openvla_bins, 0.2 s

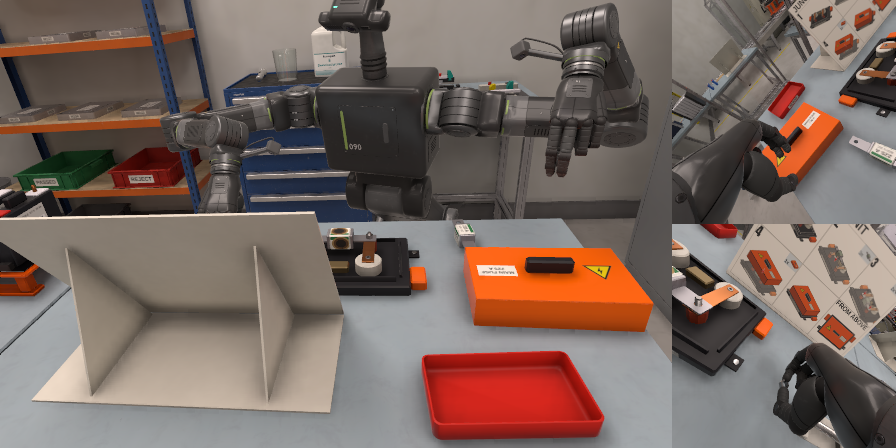R -207 35 903, 8 88 46, -11 47 -88, 1, tips 17 35 106, 18 58 108, 6 45 63, -10 43 56, -22 42 51. L 371 -101 728, 8 88 46, 44 -45 78, 32, tips 15 -24 124, 23 -70 125, 7 -70 125, -10 -40 66, -22 -39 60. Base. Camera 467, -8 -88 -46

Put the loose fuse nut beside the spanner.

129 144 137 128 128 128 0 128 128 128 128 128 128 128 128 128 128 128 128 128 128 128 128 128 128 128 128 128 84 128 128 128 128 128 128 128 128 128 128 128 128 128 128 128 128 128 128
